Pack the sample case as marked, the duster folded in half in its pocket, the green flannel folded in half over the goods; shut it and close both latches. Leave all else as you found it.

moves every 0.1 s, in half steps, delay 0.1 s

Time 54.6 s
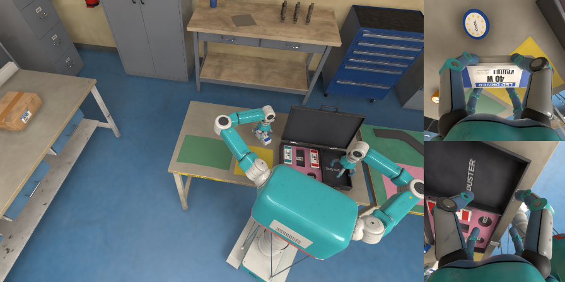C555 R689805412500600500439500420090t500448623i552500623m500552623r448500623e739763361 L587814479500600501595500468073t500544623i542500623m500458623r460500623e518761460

L575490418498536499500i473501493m502525493r524501494
L581496424500536500500i473501493m502525493r524501494
L585500430500538500500i473501493m502525494r523501494
L592502440498538499500i473501493m502525494r523501494e603518530
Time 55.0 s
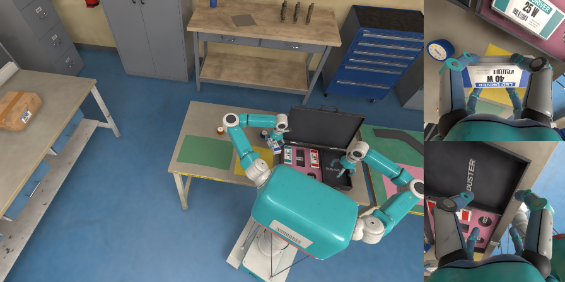C555 R689805412500600500439500420090t500448623i552500623m500552623r448500623e739763361 L605814462500600501582500443073t500544623i542500623m500458623r460500623e535766468

L599502447498538499500i473501493m503525494r523501494e613512522
L604502458501536498500i473501493m503525493r524501494
L604504469501532498500i473501493m503525493r524501494
L593506481500522500500i473501493m503525494r523501494
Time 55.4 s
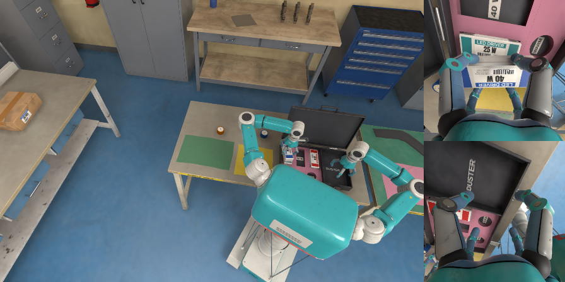C555 R689805412500600500439500420090t500448623i552500623m500552623r448500623e739763361 L627815451500600500563500422072t500544623i542500623m500458623r460500623e561769472

L581506495500510500500i473501493m503525494r523501494
L567506502501504498500i473501493m503525494r523501494
L551506503i473501493m503525493r523501494
L532504503i473501493m503525493r523501494
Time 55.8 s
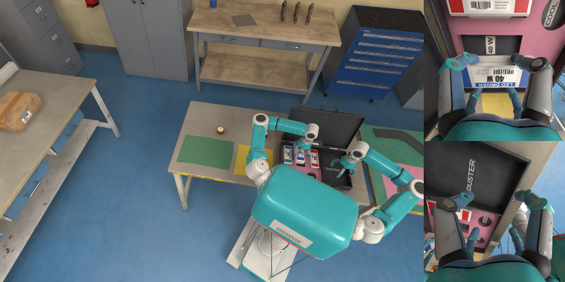C555 R689805412500600500439500420090t500448623i552500623m500552623r448500623e739762361 L644818451500600500557500418072t500544623i542500623m500458623r460500623e575771470

L514500500i473501493m503525494r523501494
Li473501493m504525494r523501494
Li473501493m504525494r523501494
Li473501493m504525493r523502494
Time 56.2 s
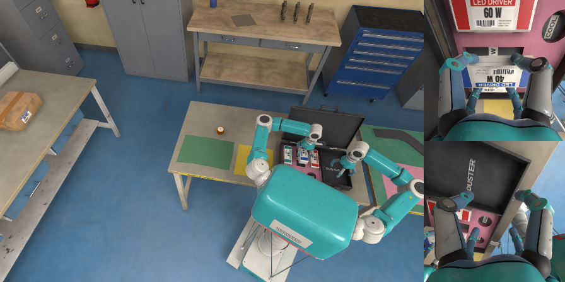C555 R689805412500600500439500420090t500448623i552500623m500552623r448500623e739762361 L647818451500600500557500418072t500544623i542500623m500458623r460500623e577771469

L500506500i473502493m504525493r523502494
L503522502500502500500i473502493m504525494r523502494
L505534503i473502493m504525494r523502494
L507536505500502500500i473502493m504525494r523502494
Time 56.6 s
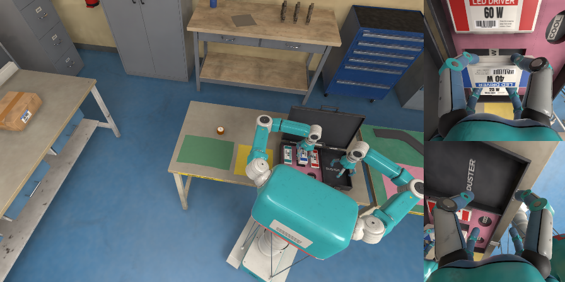C555 R689805412500600500439500420090t500448623i552500623m500552623r448500623e739762361 L648823452500600500556500417072t500544623i542500623m500458623r460500623e577774469

L503530502i473502493m504525493r523502494
L503524499501502498500i473502493m504525493r523502494
L501522498i473502493m504525494r523502494
L501522498i473502493m504525494r523502495
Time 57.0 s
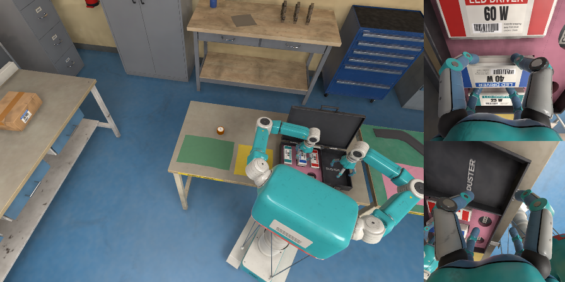C555 R689805412500600500439500420090t500448623i552500623m500552623r448500623e739762361 L649829453501600501555500416072t500544623i542500623m500458623r460500623e578776469

L501522498i473502493m504525494r523502495
Li473502493m504525493r523502494
Li474502493m504525493r523502494
Li474502493m505525494r523502494
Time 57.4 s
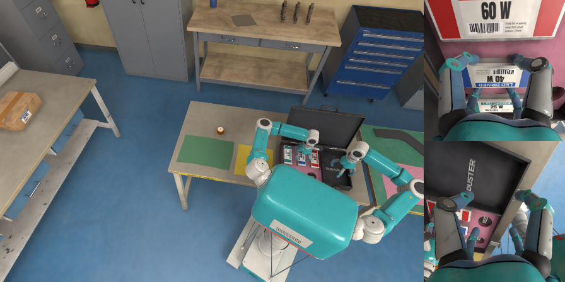C555 R689805412500600500439500420090t500448623i552500623m500552623r448500623e739762361 L649833452501600501555500416072t500544623i542500623m500458623r459500623e578779469

Li473502493m505525494r523502494
L501494498500500500500t500493499i486501498m502513498r512501498
Lt500501500i500500501m500501500r501500500
Lt500502500i501500500m500499500r499500500
Lt500503500i502500500m500498500r498500500
Lt500503500i503500500m500497500r497500500
Lt500507500i508500500m500492500r490500500
Lt500509500i513500499m500488499r486500499
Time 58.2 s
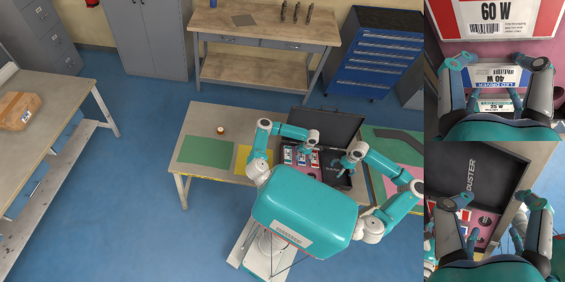C555 R689805412500600500439500420090t500448623i552500623m500552623r448500623e739762361 L649833452500600501555500416080t500548623i545500623m500454623r456500623e578779469

Lt500506500i509500499m500488499
Li505500500m500495500r495500500
L498498499i501500500
Lm500502500
Lr501500500
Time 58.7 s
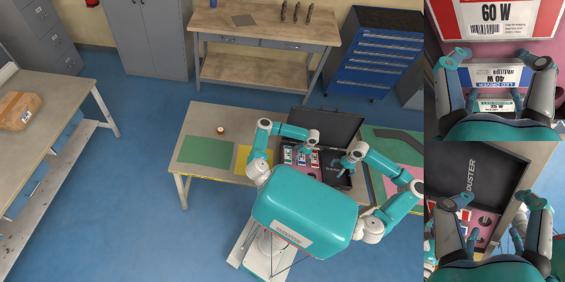C555 R689805412500600500439500420090t500448623i552500623m500552623r448500623e739762361 L649833453501600501555500416097t500555623i555500623m500444623r444500623e578779469

L498488499m500501500r501500500
L498468499
L492452497
L480444494
L456446494
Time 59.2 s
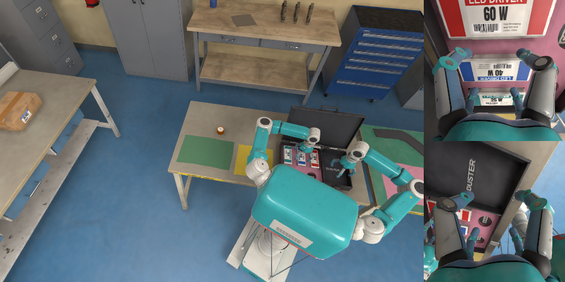C555 R689805412500600500439500420090t500448623i552500623m500552623r448500623e739762361 L648826452501600501555500416096t500555623i555500623m500445623r445500623e576774469

L426458498
L407470509
L399478520
L402482530499498502500
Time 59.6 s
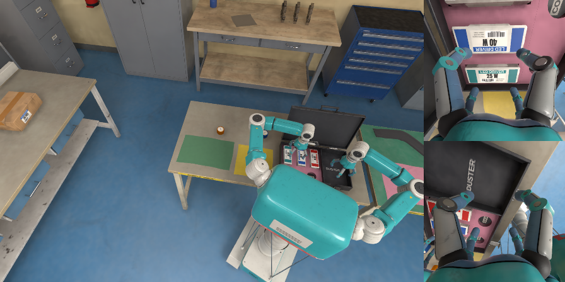C555 R689805412500600500439500420090t500448623i552500623m500552623r448500623e739762361 L631818453501600501555500416096t500555623i555500623m500445623r445500623e558770472

L406486538
L410488543
L412490547
L416494552
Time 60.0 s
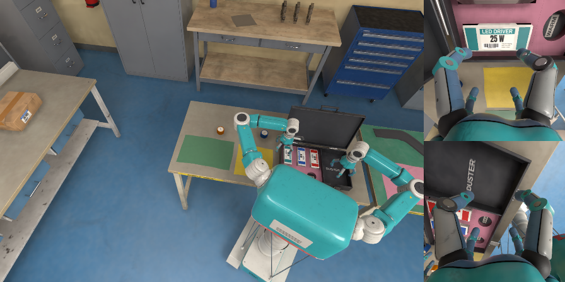C555 R689805412500600500439500420090t500448623i552500623m500552623r448500623e739763361 L611815462501600500556500417096t500555623i555500623m500445623r445500623e536766469

L417498557
L424502564500498500500
L433504573
L451508583
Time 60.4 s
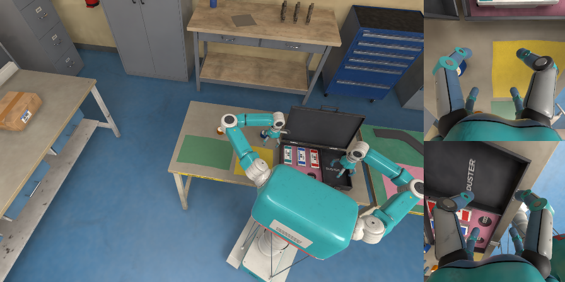C555 R689805412500600500439500420090t500448623i552500623m500552623r448500623e739763361 L593816475501600500556500417096t500555623i555500623m500445623r445500623e520763462

L467514591
L486516587
L504516575
L514512561
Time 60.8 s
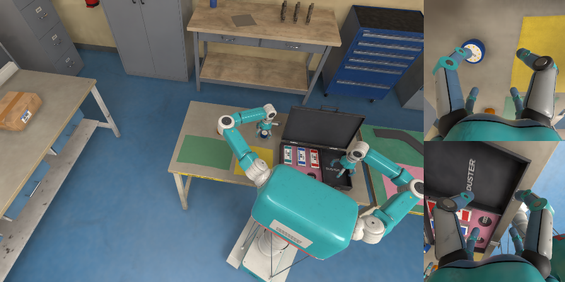C555 R689805412500600500439500420090t500448623i552500623m500552623r448500623e739763361 L587820494500600500556499417096t500555623i555500623m500445623r445500623e523766464

L517508546
L512504528
L505498511
L502496501
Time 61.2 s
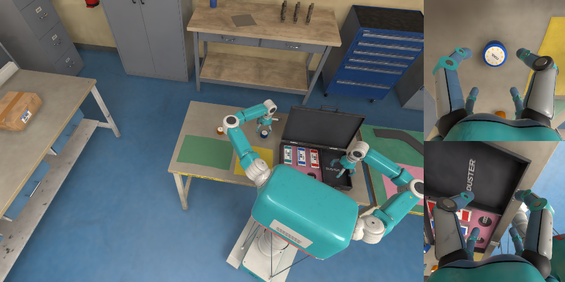C555 R689805412500600500439500420090t500448623i552500623m500552623r448500623e739762361 L590822503500600500556500417096t500555623i555500623m500445623r445500623e528769466

hold
hold
L505514496t500495500i495500500m500506500r505500500
L511532495502498501500
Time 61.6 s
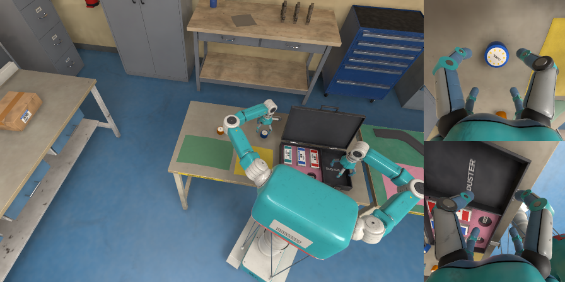C555 R689805412500600500439500420090t500448623i552500623m500552623r448500623e739762361 L591822503500600500556500417096t500555623i555500623m500445623r445500623e529769466

L513542492i494500500r505500500
L514542490i496500500m500504500r504500500
L510538492t500499500
L509530494t500498500
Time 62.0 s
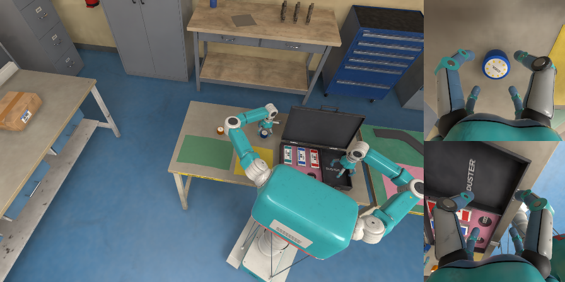C555 R689805412500600500439500420090t500448623i552500623m500552623r448500623e739763361 L593831502500600501557501418086t500550623i549500623m500451623r450500623e530773467

L505514496t500500501i496500500m500504500r504500500
Lt500494500i487500499m500512499r513500499
L499496497t500498500i496500500m500504500r504500500
Lt500499499i503500500m500497500r497500500
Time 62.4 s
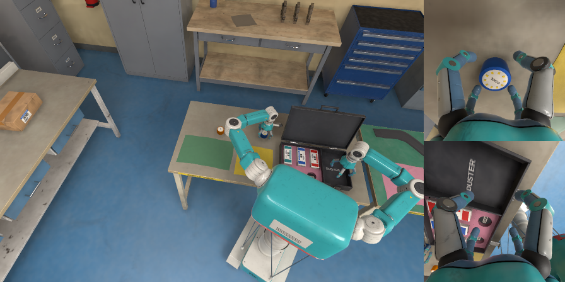C555 R689805412500600500439500420090t500448623i552500623m500552623r448500623e739762361 L595835502500600501557501418075t500547623i542500623m500458623r458500623e531775467

L498498499t500502500
hold
R501494498 Lt500495500i495500500m500505500r505500500
R512486501 Lt500488500i488500500m500512500r512500500
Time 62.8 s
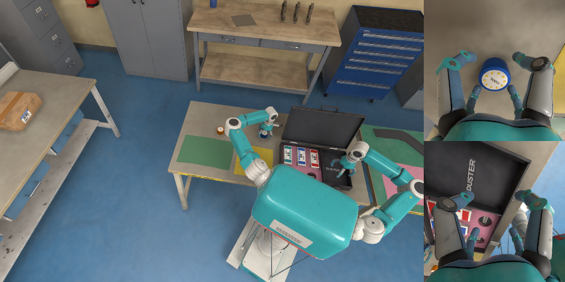C555 R689805412500600500439500420090t500448623i552500623m500552623r448500623e739762361 L595836502500600501557501418081t500548623i547500623m500453623r453500623e531775467

R525474503 Lt500488500i488500500m500512500r512500500
R544470503 Lt500488500i488500500m500512500r512500500
R563474504 Lt500488500i488500500m500512500r512500500
R565490504500502500500 Lt500488500i488500500m500512500r512500500
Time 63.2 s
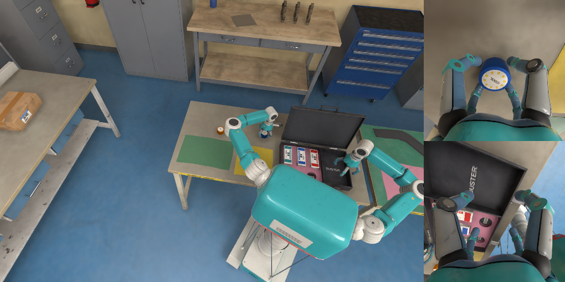C555 R696801413500600500439500420090t500448623i552500623m500552623r448500623e742760357 L595836502500600501557501418054t500534623i534500623m500466623r466500623e531775467

R558506504 L498492499t500493500i488500500m500503500r499500500
R539516503 L492476502t500494498i492500497m500509497r509500497
R522518500 L485458504t500488494i483500492m500520492r519500492e491474499
R508510498 L478448497t500482492i477500488m500528488r528500488
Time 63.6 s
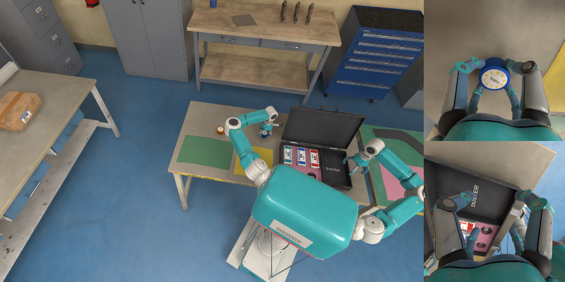C555 R707803414500600500439500421090t500448623i552500623m500552623r448500623e744763353 L594833502500600501557501418048t500530624i530500624m500468624r468500623e530773467

L474448482m500526489
L474454453t500483493
L480462423
L501468411
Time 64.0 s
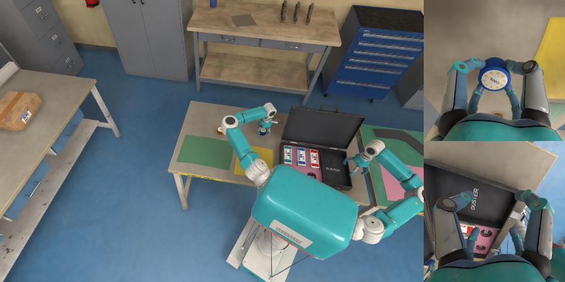C555 R708804414500600500439500421090t500448623i552500623m500552623r448500623e744763352 L589823495500600501557501418047t500529623i529500623m500469623r469500623e522766463

L528472410
L552476414
L565478416
L570480422498498499500
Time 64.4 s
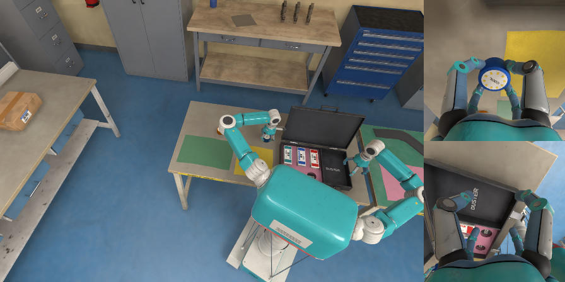C555 R708804414500600500439500421090t500448623i552500623m500552623r448500623e744763353 L596818476500600501557501418047t500529623i529500623m500469623r469500623e526766465

L576482428
L580486429e587506526
L580488429e597504521
Re501494498 L580490429e599506515
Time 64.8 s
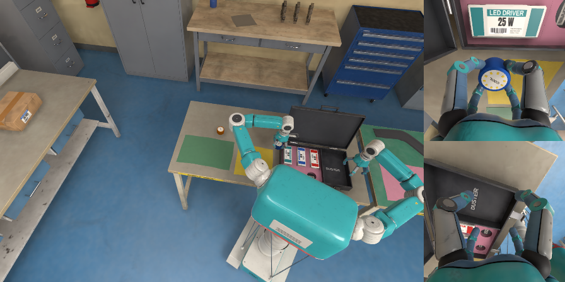C555 R708804414500600500439500421090t500448623i552500623m500552623r448500623e744763353 L613815460500600501558500418047t500529623i529500623m500469623r469500623e545767471

L577494429i478499491m499526489r525499490
L576496431500498500500i478499491m499526489r525499490
L575498430i478499491m499526489r525499490
L576498428i478499491m498526489r525499490
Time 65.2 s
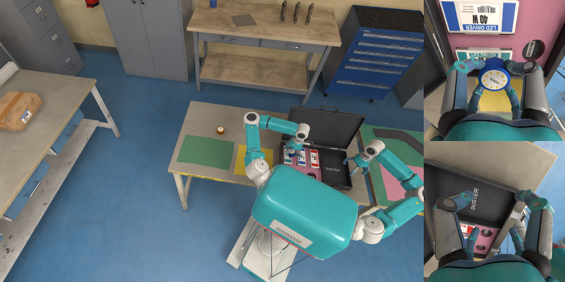C555 R708804414500600500439500421090t500448623i552500623m500552623r448500623e744762352 L631815445500600501558501419047t500529623i529500623m500469623r469500623e567769471

L574498427i478499491m498526489r525499490
L570504427i478499491m498526489r525499490
L567508427i478499491m498526489r525499490
L560510434i478499491m498526489r525499490
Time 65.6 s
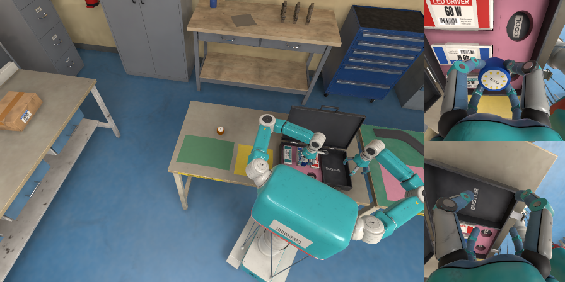C555 R708804414500600500439500421090t500448623i552500623m500552623r448500623e744762352 L647816430499600501558501419047t500529623i529500623m500469623r469500623e588770466

L552510441i477499491m498526489r525499490
L541512455i477499491m498526489r525499490
L529514469i477499491m498526489r525499490
L514506483i477499491m498526489r525499490
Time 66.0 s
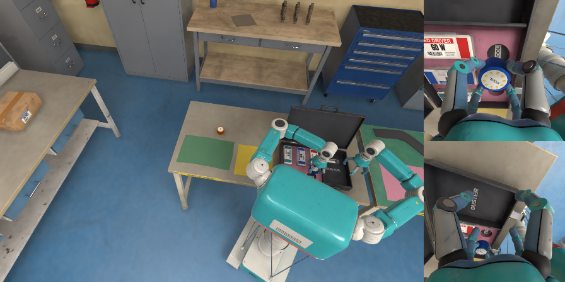C555 R708804414500600500439500421090t500448623i552500623m500552623r448500623e744762352 L658819418500600501558501419047t500529623i529500623m500469623r469500623e600771460

Li477499491m498526489r525499490
Li477499491m498526489r525499490
Li477499491m498526489r525499490
L500500500i477499491m498526489r525499490
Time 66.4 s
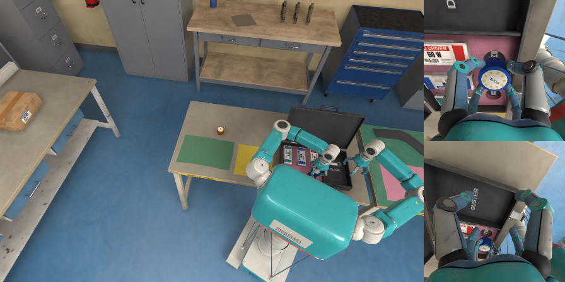C555 R708804414500600500439500421090t500448623i552500623m500552623r448500623e744762352 L659820417500600501558501419047t500529623i529500623m500469623r469500623e601772459

L497514501i477499491m498526489r525499490
L496530499i477499491m498526489r525499490
L496534499i477498491m497526489r525498490
L498532499i477498491m497526489r525498490
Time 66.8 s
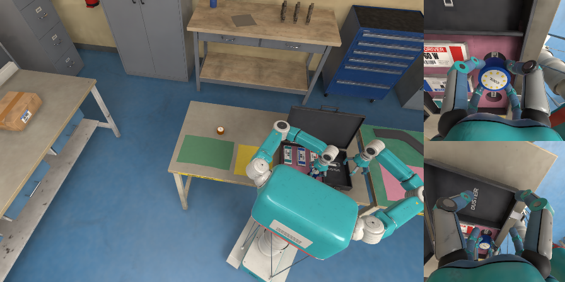C555 R708804414500600500439500421090t500448623i552500623m500552623r448500623e744762352 L659823417500600501558501419047t500529623i529500623m500469623r469500623e600774459

L498528499i477498491m497526489r525498490
L498526499i477498491m497526489r525498490
L498522499i477498490m497526488r525498490
L498518499i477498490m497526488r525498490
